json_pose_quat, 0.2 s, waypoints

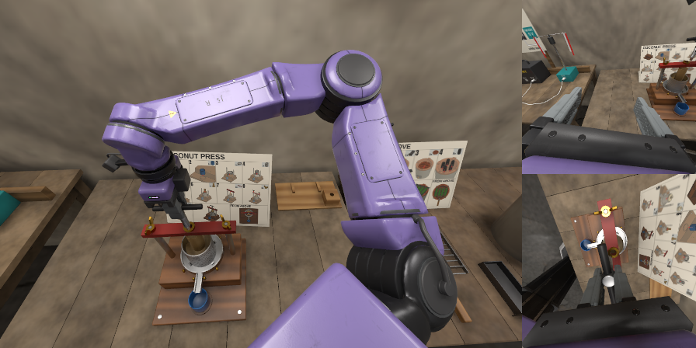R 436 -64 375, 0 0 -100, 81 -58 0, 21. L 346 429 397, 85 -42 -32, -51 -81 -29, 94. Base. Head -38 47. Camera 112 -49 776, 53 -42 -74, -62 -79 0
{"right": {"position": [0.436, -0.064, 0.375], "rotation": [0.000, 0.889, 0.458, -0.001], "gripper": 0.021}, "left": {"position": [0.346, 0.429, 0.397], "rotation": [0.044, 0.751, -0.308, 0.583], "gripper": 0.094}, "base": [0.000, 0.000, 0.000], "head": [-0.665, 0.827]}

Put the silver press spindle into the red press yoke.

{"right": {"position": [0.449, -0.068, 0.370], "rotation": [0.001, 0.889, 0.458, 0.000], "gripper": 0.000}, "left": {"position": [0.346, 0.428, 0.397]}, "head": [-0.663, 0.827]}
